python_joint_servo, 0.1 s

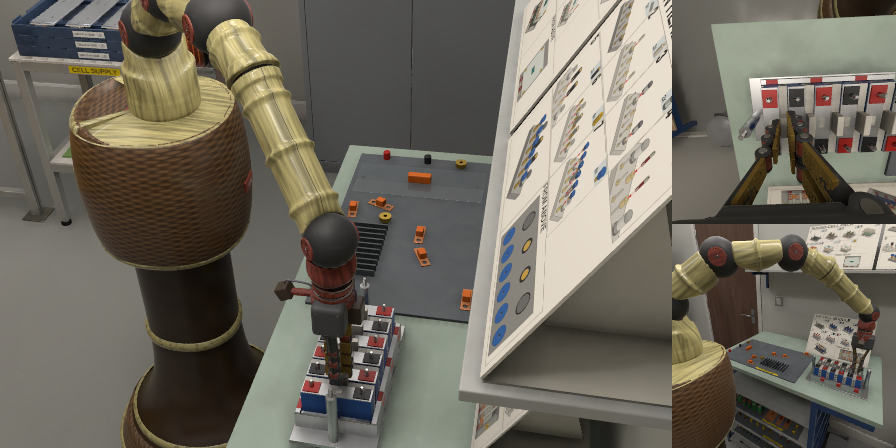R joints 51 53 21 53 0 53 -48, 508 -598 115, -1 0 -100, 6 100 0, 9. Torso joints 407. Base. Camera 707 -1544 1136, -16 79 -59, 99 16 -4
arm.servo_j([0.897, 0.933, 0.362, 0.924, -0.004, 0.924, -0.830])
arm.gripper.move(0.009)
torso.move(0.407)
base.move(0.000, 0.000, 0.000)

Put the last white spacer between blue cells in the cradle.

arm.servo_j([0.898, 0.932, 0.366, 0.927, 0.002, 0.914, -0.835])
arm.gripper.move(0.022)
